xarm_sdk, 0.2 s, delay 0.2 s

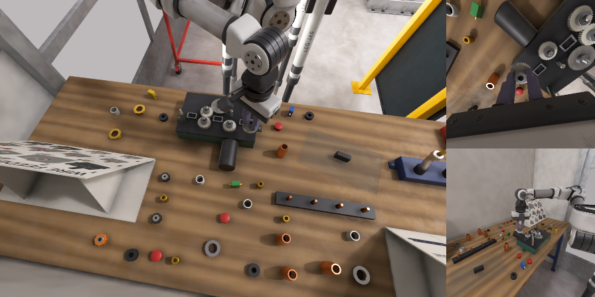R 586 -28 129, 1 1 -100, -58 -81 -1, 21. Base. Camera 911 -53 609, -44 -7 -90, -16 99 0
arm.set_servo_cartesian([585.9, -28.0, 129.3, -179.2, -0.3, -35.8])
arm.set_gripper_position(158)
base.move(0.0, 0.0, 0.0)

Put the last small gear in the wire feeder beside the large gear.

arm.set_servo_cartesian([524.5, -83.3, 125.6, -179.6, 0.1, -44.7])
arm.set_gripper_position(84)
base.move(0.1, 0.1, 0.0)
